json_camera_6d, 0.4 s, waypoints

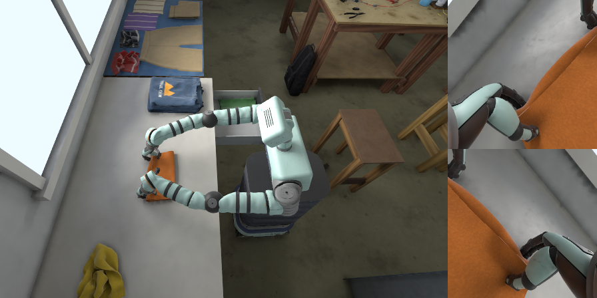R -395 55 1256, 20 50 84, -98 18 13, 35, tips 13 12 104, 17 57 104, 4 60 104. L -377 234 1145, 20 50 84, 98 -18 -13, 36, tips 13 -11 104, 17 -59 104, 4 -62 104. Base. Camera 1932, 6 -53 -85
{"right": {"position": [-0.395, 0.055, 1.256], "rotation": [0.086, 0.845, -0.528, -0.976, 0.178, 0.126], "gripper": 0.035, "thumb": [0.013, 0.012, 0.104], "index": [0.017, 0.057, 0.104], "middle": [0.004, 0.060, 0.104]}, "left": {"position": [-0.377, 0.234, 1.145], "rotation": [-0.089, -0.849, 0.522, 0.975, -0.180, -0.128], "gripper": 0.036, "thumb": [0.013, -0.011, 0.104], "index": [0.017, -0.059, 0.104], "middle": [0.004, -0.062, 0.104]}, "base": [0.000, 0.000, 0.000]}

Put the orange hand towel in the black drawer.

{"right": {"position": [-0.398, 0.059, 1.261], "rotation": [0.085, 0.849, -0.522, -0.966, 0.199, 0.166], "gripper": 0.023, "thumb": [0.013, 0.019, 0.104], "index": [0.017, 0.052, 0.106], "middle": [0.004, 0.055, 0.105]}, "left": {"position": [-0.380, 0.237, 1.149], "rotation": [-0.089, -0.847, 0.524, 0.967, -0.199, -0.158], "gripper": 0.024, "thumb": [0.013, -0.019, 0.104], "index": [0.017, -0.053, 0.106], "middle": [0.004, -0.055, 0.106]}, "base": [0.000, 0.000, 0.000]}
